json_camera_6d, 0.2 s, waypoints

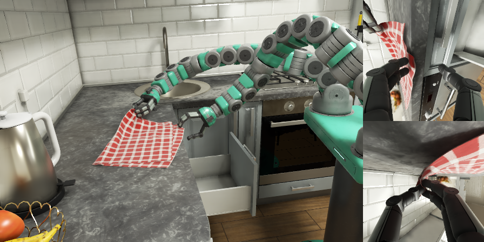R -198 -39 1268, -46 64 -62, 87 20 -44, 0, tips 0 -6 145, 12 5 147, -12 3 146. L 18 43 1260, -84 55 3, 51 76 39, 60, tips 0 39 145, 12 -38 147, -12 -38 146. Camera 1324, -6 -93 -36
{"right": {"position": [-0.198, -0.039, 1.268], "rotation": [0.155, 0.744, 0.650, 0.873, 0.205, -0.443], "gripper": 0.000, "thumb": [0.000, -0.006, 0.145], "index": [0.012, 0.005, 0.147], "middle": [-0.012, 0.003, 0.146]}, "left": {"position": [0.018, 0.043, 1.260], "rotation": [-0.193, -0.342, 0.920, 0.515, 0.763, 0.392], "gripper": 0.060, "thumb": [0.000, 0.039, 0.145], "index": [0.012, -0.038, 0.147], "middle": [-0.012, -0.038, 0.146]}}

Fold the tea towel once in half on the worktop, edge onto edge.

{"right": {"position": [-0.199, -0.039, 1.267], "rotation": [0.156, 0.744, 0.650, 0.872, 0.205, -0.444], "gripper": 0.000, "thumb": [0.000, 0.010, 0.137], "index": [0.012, -0.008, 0.141], "middle": [-0.012, -0.009, 0.141]}, "left": {"position": [0.017, 0.043, 1.260], "rotation": [-0.193, -0.342, 0.920, 0.515, 0.763, 0.392], "gripper": 0.060, "thumb": [0.000, 0.039, 0.145], "index": [0.012, -0.038, 0.147], "middle": [-0.012, -0.038, 0.146]}}
